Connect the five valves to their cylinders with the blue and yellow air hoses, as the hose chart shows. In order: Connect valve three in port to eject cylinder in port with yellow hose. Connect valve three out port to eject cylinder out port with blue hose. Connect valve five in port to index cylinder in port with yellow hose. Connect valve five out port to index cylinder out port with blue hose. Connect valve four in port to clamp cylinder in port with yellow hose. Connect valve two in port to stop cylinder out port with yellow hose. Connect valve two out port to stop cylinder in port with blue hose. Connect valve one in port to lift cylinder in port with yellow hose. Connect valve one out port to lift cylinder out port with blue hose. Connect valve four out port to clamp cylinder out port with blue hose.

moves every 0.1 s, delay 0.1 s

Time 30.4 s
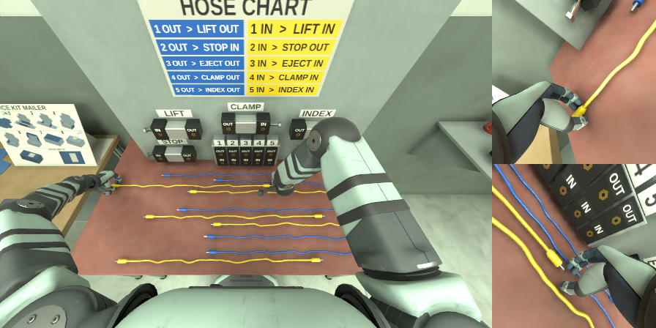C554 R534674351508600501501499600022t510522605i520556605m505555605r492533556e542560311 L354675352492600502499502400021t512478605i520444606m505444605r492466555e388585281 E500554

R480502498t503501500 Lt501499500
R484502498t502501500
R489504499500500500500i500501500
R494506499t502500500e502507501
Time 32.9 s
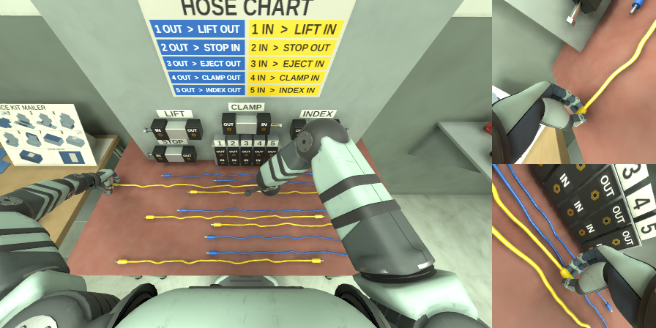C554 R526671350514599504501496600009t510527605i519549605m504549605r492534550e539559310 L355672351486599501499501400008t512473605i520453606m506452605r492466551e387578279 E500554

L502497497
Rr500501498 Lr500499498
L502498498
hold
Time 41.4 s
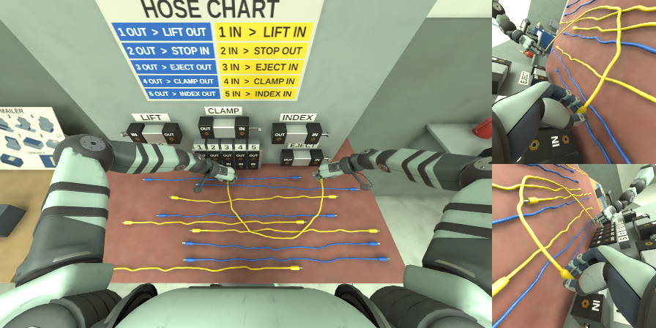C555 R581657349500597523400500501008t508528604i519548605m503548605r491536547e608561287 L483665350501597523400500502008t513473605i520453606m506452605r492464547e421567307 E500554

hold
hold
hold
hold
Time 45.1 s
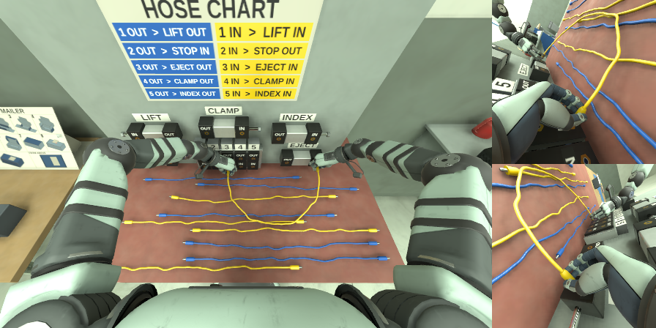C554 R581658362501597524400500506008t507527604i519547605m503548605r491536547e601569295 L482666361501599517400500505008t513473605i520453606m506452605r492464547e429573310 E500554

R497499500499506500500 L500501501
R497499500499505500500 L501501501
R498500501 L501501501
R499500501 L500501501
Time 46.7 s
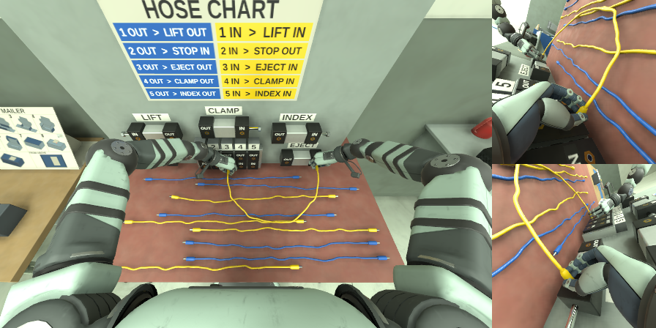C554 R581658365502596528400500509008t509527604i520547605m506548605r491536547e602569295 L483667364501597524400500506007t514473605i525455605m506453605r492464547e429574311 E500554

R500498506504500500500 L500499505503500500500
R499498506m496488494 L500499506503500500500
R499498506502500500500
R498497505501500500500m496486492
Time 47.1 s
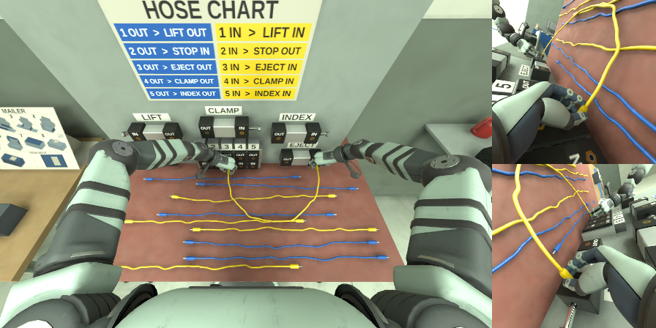C554 R581658367502595531400499509007t509528604i521547605m507549605r491536547e601570296 L483667366501597526400499506007t516473605i526454606m505453605r492464547e430574312 E500554

R498498503499500500500 L500498503499500499500
R499498503m498484491
L499499503500500500500
R499498503500500500500 L499499503500500500500
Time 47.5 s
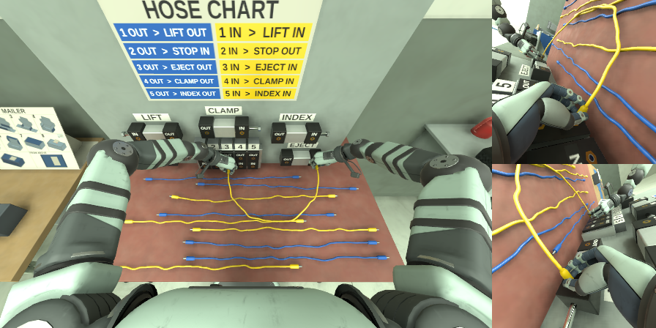C554 R581658366502595530400499508007t509528604i520547605m506548605r491536546e601570296 L483667365501597525400500506007t516473605i525454606m505453605r492464547e430574312 E500554

Rm497487493
hold
Rt503522491i497491496m497490495 Lt501468485m499513493
R498498501t501508498i499497499m498497499 L499499501t500476490i493510496m500509496r500501502
R498498498t500499500i501500500m500501500 L499499499t498491496i495501498m500499499r500502505
R499498497500499500500i501501500 L499499498502499500500t497502499i496493499m500492500r500501506
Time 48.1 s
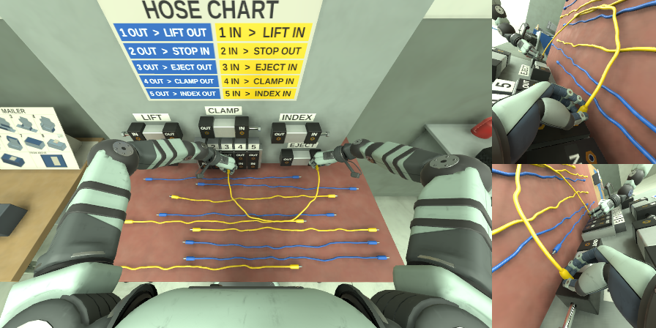C554 R581658366502595530400499508008t509527604i520547605m508548605r491536546e601570296 L483667365501597524400500506007t516473605i524453606m505453605r492464547e429574311 E500554

R500498496501498500500 L498499498505498500500t497504499i498492499m500492500r500501507
R500498495503497499500t500500499i500501500m501501500 L498499497507497499500t497505500m500493500
R501498494504496499500t500498500i500503500m501503500 L498500495507497499500i499497500m500497500e489502496
R500498494502496500500t502495500i500506500m500507500r500499502 L498500495505498500500t500501500i499500500m500500501
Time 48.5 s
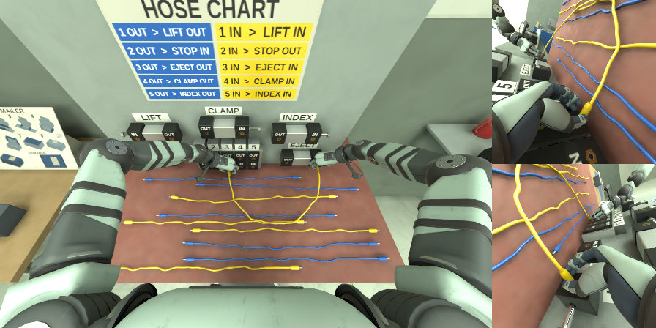C554 R581658364502595532400500505012t508525604i521549605m509550605r491536547e603568293 L482667364501595530400500503018t513476604i521445605m505445605r492466555e427572309 E500554

R500499496501498500500t503497500i499507500m498505500r500498505 L499499497503499500500
R500499498t503500500i499504500r500498505 L499499499502499500500m500501500
Rm497500500r500499505
Rr500499504
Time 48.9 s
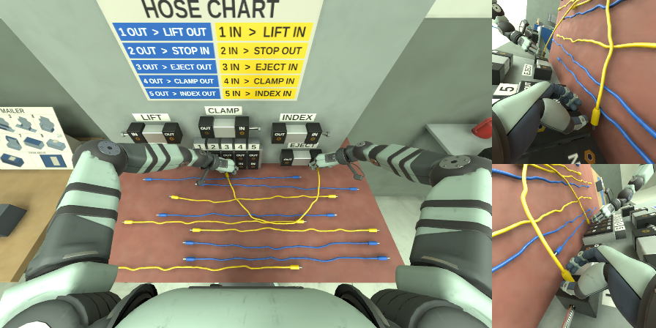C554 R582657363500594535400500502021t511522604i520555605m508556605r491534551e603568293 L482667363500593536400500501019t513477604i520445605m505445606r492466556e424572309 E500554

Rt501501500
Rt501502500i500499500m499498500r500500502 Li500501500m500501500
R499500498501499500500t501505500i500496500m500495500 Lt500497500i500504500m500505500
R499501498i500496500m500495500 L498499498499501500500
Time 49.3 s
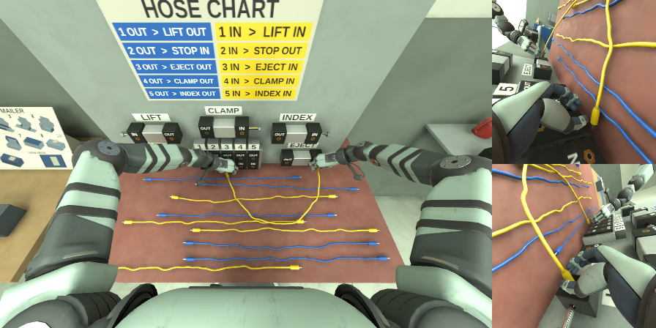C554 R582657363500594535400500502019t512524604i520555605m505555605r491534555e604568293 L482667363500593536400500501019t513477604i520445605m505445605r492466556e424572309 E500554

Rt500504500i500495500m500495500 Lt500497500i500504500m500505500
Rt500502500i500495500 L499500499t500497500i500504500m500505500
Rt500499500i500495500m500500499 Lt500497500i500504500m500505500
R500499499t501507498i499497499m500496498 Lt500497500i500505500m500505500
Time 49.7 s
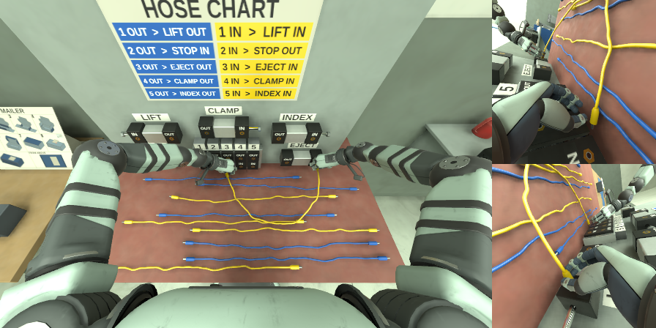C554 R582658363500594535400500501011t512527605i520550605m505551606r491534555e604568293 L482667363501594535400500502010t513473604i520450605m505451605r492466556e424572309 E500554

Rt503522492i498492496m499489495r500500498 Lt500497500i500505500m500505500
Rt504533484i497486493m499484492 Lt500497500i500505500
R499498499t503526488i498488495m499487494r500500497 L500498499t500497501i500504500
Lt500497501i500503500
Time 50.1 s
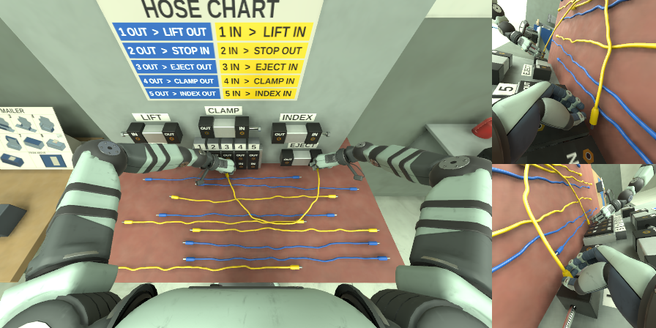C554 R582658363500594535400500501007t513529604i520549605m506550605r491534554e604568293 L482667363501594535400500502001t513470604i520455605m505457605r492466556e424572309 E500554

R498498500t503526488i497487495m497486494r500500498 L499498500t499496500
R499497501500499500500t503526487m499486493r500500498 L498498501500501500500t500496498i499503499m500502499
R499497503500498500500t504528486i496485493m499485492r500500498 L498499502500502500500t501484494i498508497m499507496r500500498
R499498504501498499500t504531483i496483492m499483490r500501498 L498499503500503500500t503473486i496514493m498513492
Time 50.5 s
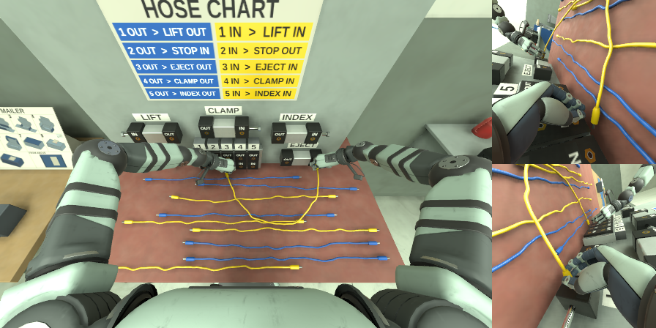C554 R582657363500594535400500500007t513530604i521549605m505550605r491534551e603568293 L482667364501594535400500502000t513466605i520458605m505458605r492466556e424572309 E500554

R499498504501498499500t504533481i496481491m500482490r500501498 Lt502480491i497510496m499509495r500500497
Rr500501498 Lt501490496i498505498m500504498
Rr500501498 L500500500t501500500i500501500m499500501r500500498
Rt503534480m500482490 Lt500501500m499499501r500500498
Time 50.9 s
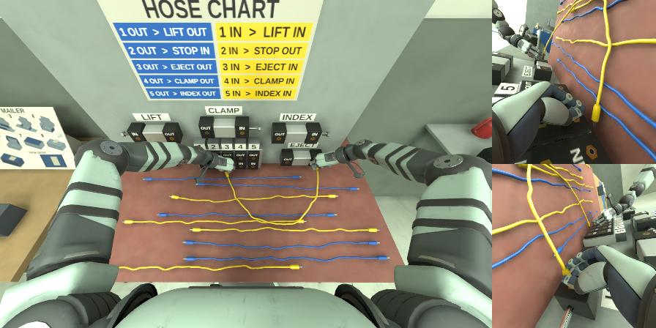C554 R581657364499594535400500497006t515531604i522550605m504548605r491535549e602569295 L481667365502594535400500505000t513462603i520460605m505460604r492466553e425573310 E500554

Li500501500r500500498
R500499503 Lr500499498
R501499503501499500500
R502498504501498500500 Li500501500r500499500
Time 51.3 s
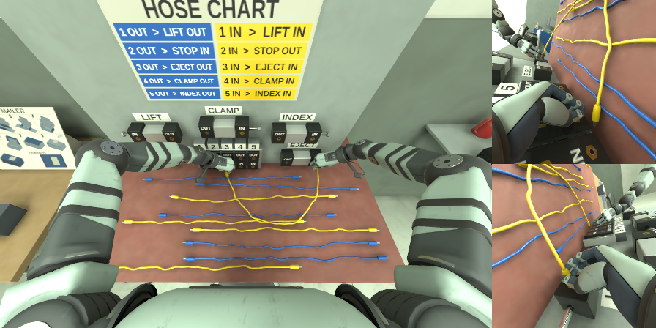C554 R582657364499594535400500497006t515530604i522549605m505549605r491536547e602569295 L481667365502594535400500505000t513465604i520459605m504459605r492465550e425573310 E500554

R502498506 Lr500500501
R501498507501499500500 Lt500498499
R501499507 Lm500501499
R501499507
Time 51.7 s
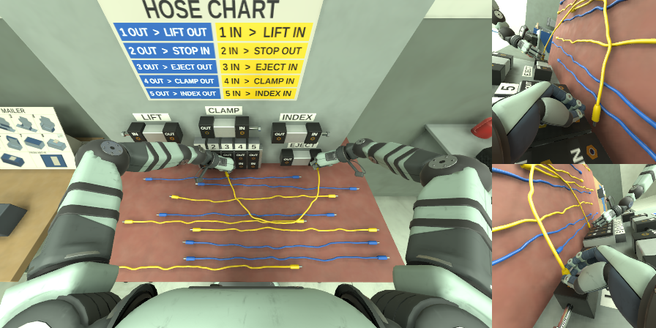C554 R582657365498594535400500494006t515531604i523550605m506549605r491536547e601571296 L481666365502594535400500505000t513464604i521459605m504459605r492465551e425573310 E500554

hold
hold
R501498508
hold
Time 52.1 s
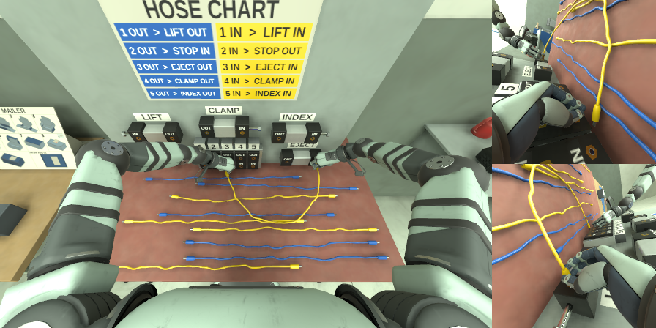C554 R582657366498594534400500494006t516531604i523550605m506549605r491536547e601571296 L481666366502594535400500505000t513465603i521459605m504459605r492465551e426573311 E500554

R501498509501500499500
R501499510
R501499510502500500500
R502498510
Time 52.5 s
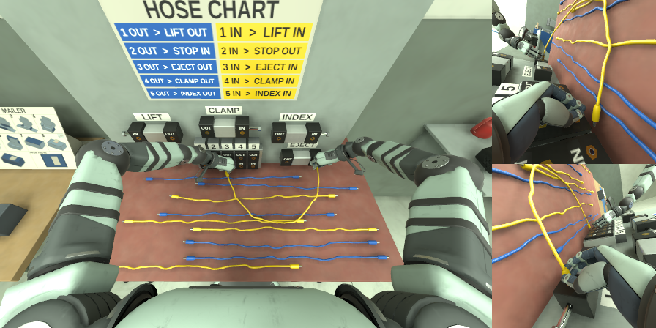C554 R582657367498594534400500493006t516531603i523550606m506549605r491536547e600571297 L482666366502594535400500505000t513465603i521459605m504459605r492465551e426573311 E500554

hold
Lm501501500
hold
Lt500497499i499502499
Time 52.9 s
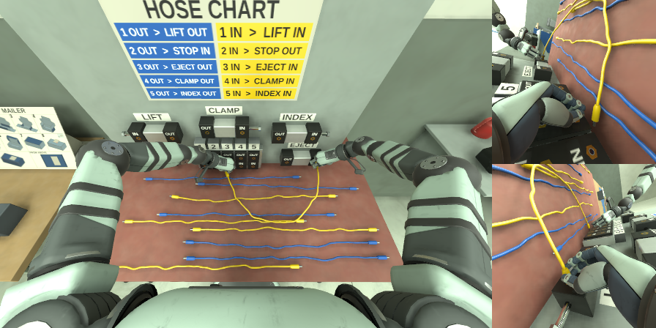C554 R582657367497594534400499493006t516532603i523551606m506549605r491536547e600572297 L482666366502594535400500505000t513465603i521459605m505459605r492465551e426573311 E500554

Li499501499
R501499504 Lt500497499
R500499501 Lt500497499
R500498498
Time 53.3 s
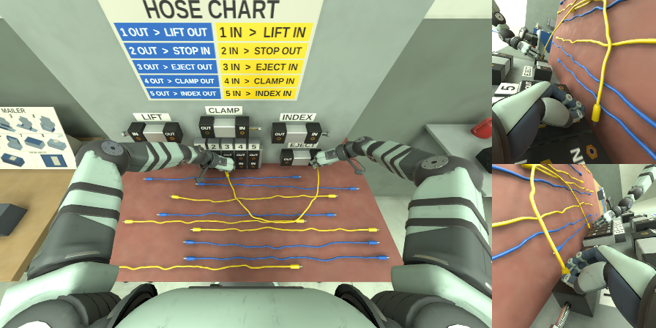C554 R582657367497594534400500493006t516531603i523551606m506549605r491536547e600572297 L482667365502594535400500505000t513465604i520460605m505459605r492465551e426573310 E500554

R499498496 Lt500497499
R499498495
R499498495
Lt500498499i500499500m499500499
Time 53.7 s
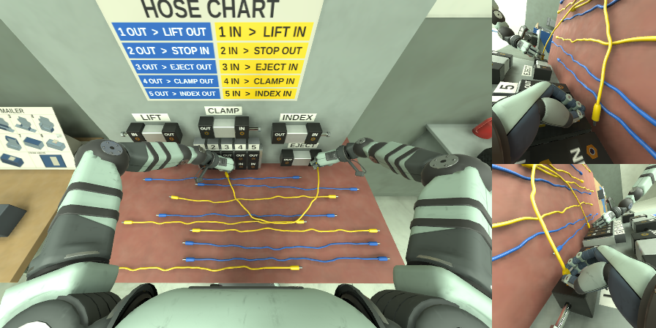C555 R582657365498593536400500493006t515531603i522550606m506549605r491536547e601569294 L481667364502594535400500505000t512465604i520460605m505459605r492465551e425573309 E500554

hold
Li501499500
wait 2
Lt500501500i501495501m500497501r500501501
Lt500508500i502489502m501490501r500501503
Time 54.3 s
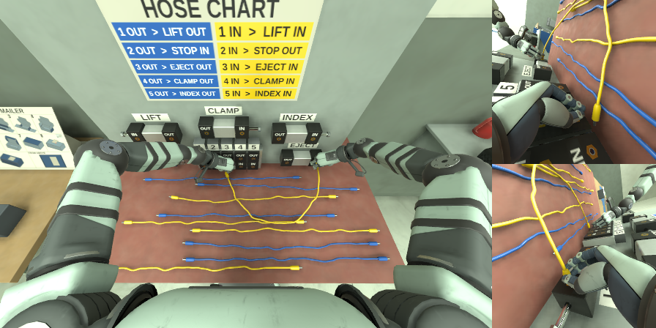C555 R582657364498593536400500494006t514531603i522550606m506549605r491536547e602569294 L481667364502594535400500505000t512466603i520460605m504459604r492465551e425572309 E500554

Lt500512500i501485501m501486501r500501504
Lt500510501i501486501
Li500491499r500500502
Li499496499
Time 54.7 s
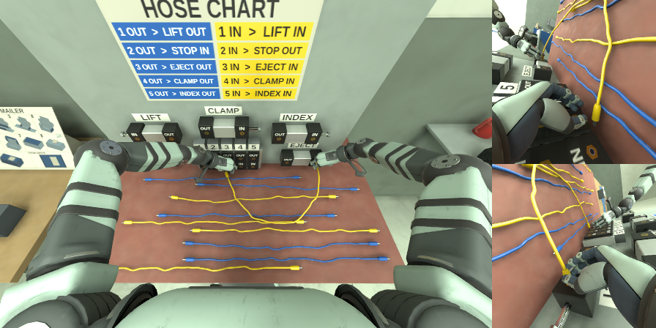C555 R582657365498593536400500494006t514531603i522550606m506549605r491536547e602569294 L481667364502594535400500505019t512477604i521445606m505445605r492466555e425572309 E500554

hold
L500499497
L500499497501499500500t501499500
L499500497i500501500
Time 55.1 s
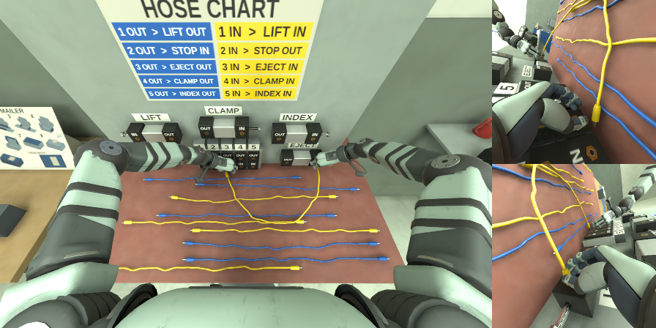C555 R582657364498593536400500494006t514531603i522550606m506549605r491536547e602569294 L482667364501594535400500504020t512477604i520444605m505445605r492466555e425572309 E500554

L500500495500498499500
L500500495500497499500
L500499496
hold
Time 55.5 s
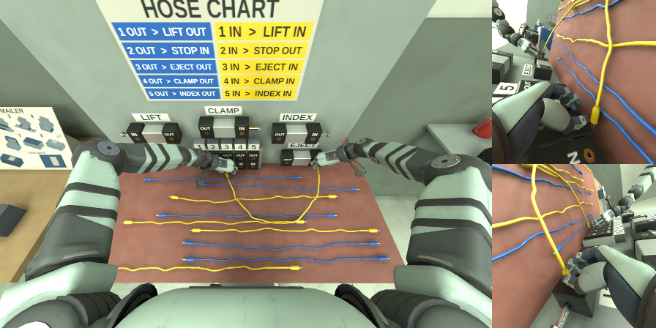C555 R582657365498593536400500494006t514531603i522550606m506549605r491536547e602569294 L482667363501594535400501501019t513477604i520445605m505445605r492466555e424572308 E500554

L499499498
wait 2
L500499498500500501500t500497500i500504500m500504500
Lt500496500i500506500m500505500
Lt500496500i500506500m500506500
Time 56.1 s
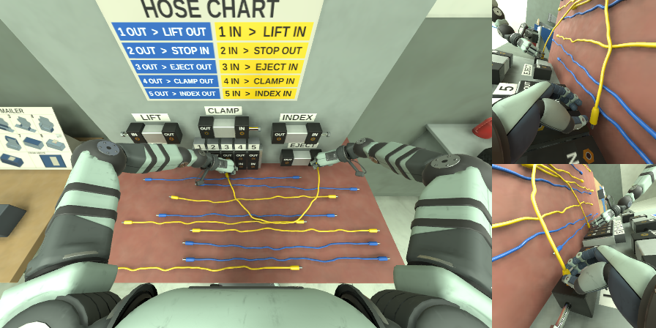C555 R582657365498593536400500494006t514531603i522550606m506549605r491536547e602569294 L482667363500594535400500501016t513475604i520447606m505447606r492466555e424572309 E500554

Lt500496500i500506500m500506500
L499499498t500496500i500506500m500506500
Lt500496500i500506499m500506499
Lt500496500m500505499
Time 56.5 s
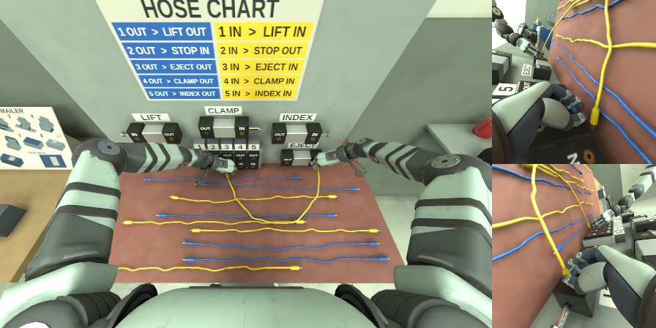C555 R582657365498593536400500494006t514531603i522550606m506549605r491536547e602569294 L482667363500594535400500501005t513471604i520454606m505453606r492466555e424572309 E500554

Lt499496500m500503500
Lt499496500i500501500
L499498498t500496500
L499498499t501491497i498504499m499505498r500500499
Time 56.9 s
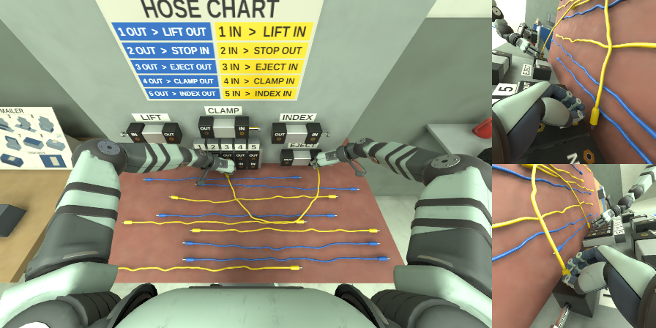C555 R582657365498593536400500494006t514531603i522550606m506549605r491536547e602569294 L482667363500594535400500501000t513467605i520458605m505458605r492466555e424572309 E500554

L498498501500501500500t503478490i496511496m499511494r500500498
L498498502500502500500t503475487i496513494m499513492r500500497
L498498502501502500500t502485493i498509496m500507496
L499499500t501495498i500505498m501501499r500500498
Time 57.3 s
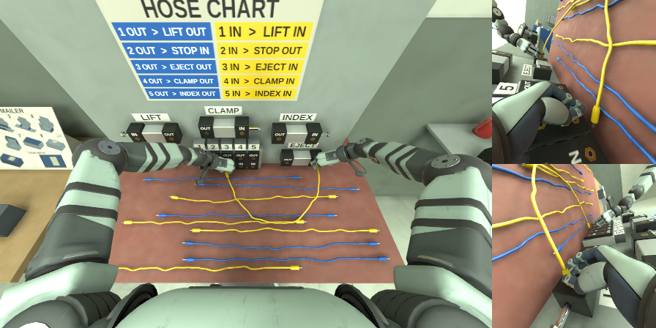C555 R582657365498593536400500494006t514531603i522550606m506549605r491536547e602569294 L482667364500594535400500503000t512461603i519458605m503462604r492466553e425572309 E500554

Lt500502500i501501500m501499501r500500498
Lr500500498
Lr500499498
Lm500500499
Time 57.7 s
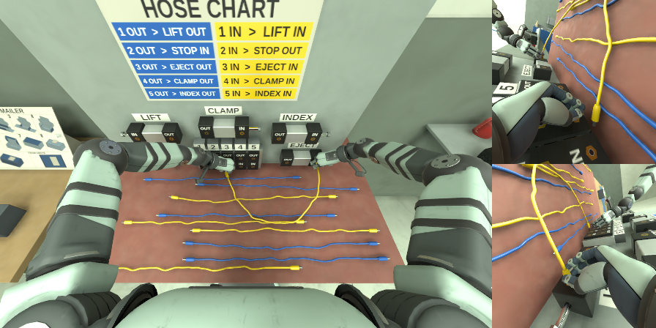C555 R582657365498593536400500494006t514531603i522550606m506549605r491536547e602569294 L481667364501593536400499504000t513464603i521458606m505460605r492465550e425572309 E500554

Lt499503500i500497500m500496500r500500501
Lt499509501i501492501m500489501r500501504
Lt499513501i500488500m500486501r500501505
Li501487501m500489501r500500504
Li500490500r500500502
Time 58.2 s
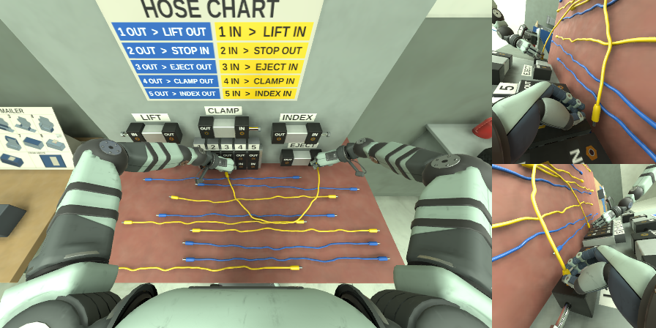C555 R582657365498593536400500494006t514531603i522550606m506549605r491536547e602569294 L482667364501593536400499504007t512471604i521453607m505451605r492466553e425572309 E500554

Li500496499
Lt501500500m501499499
Li499501499
L499499497
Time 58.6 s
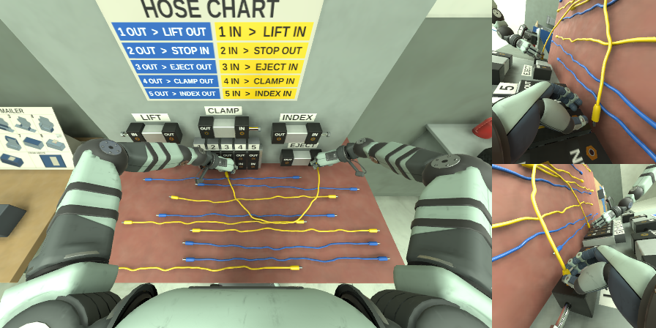C555 R582657365498593536400500494006t514531603i522550606m506549605r491536547e602569294 L481667364501593536400499504019t512477604i521445606m505445605r492466555e425572309 E500554

L500499496
L500500496499499499500
L500500495499498499500
hold
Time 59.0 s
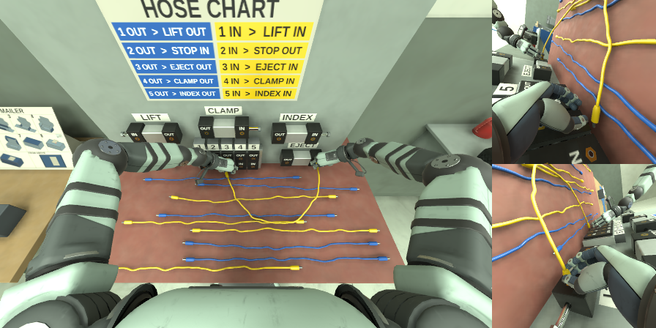C555 R582657365498593536400500494006t514531603i522550606m506549605r491536547e602569294 L482667363501594535400500503019t513476604i520445605m506445605r492466555e424572309 E500554

L500499497
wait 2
L499499498
hold
Lt500499500i500502500m500501500
L499498498501499500500t500496500i500505500m500504500
